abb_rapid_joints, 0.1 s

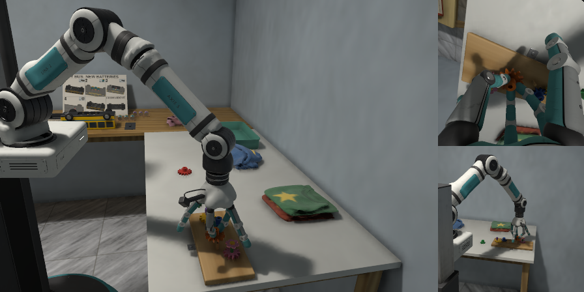R joints 23 46 87 1 48 -91, 616 -238 80, 0 1 -100, 40 92 1, 14, tips 0 -16 146, 90 -29 145, 9 12 146, -9 12 146, -98 -31 142. Torso joints 652. Camera 536 -949 589, 11 93 -35, 99 -10 4
MoveAbsJ [23.4,45.7,87.0,0.7,47.5,-90.5], vmax, fine, tool0;
g_MoveTo 14.3;
Set_thumb [0.0,-15.8,145.8];
Set_index [90.2,-29.3,144.9];
Set_middle [8.5,11.8,146.3];
Set_ring [-9.2,12.0,146.2];
Set_little [-97.6,-31.5,141.7];
Set_torso [652.0];

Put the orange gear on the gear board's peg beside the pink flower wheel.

MoveAbsJ [23.4,46.3,87.1,0.5,46.5,-90.4], vmax, fine, tool0;
g_MoveTo 0.4;
Set_thumb [0.0,-3.9,139.1];
Set_index [89.9,-29.1,145.1];
Set_middle [2.1,3.5,140.7];
Set_ring [-1.9,3.6,140.8];
Set_little [-99.6,-32.2,140.2];
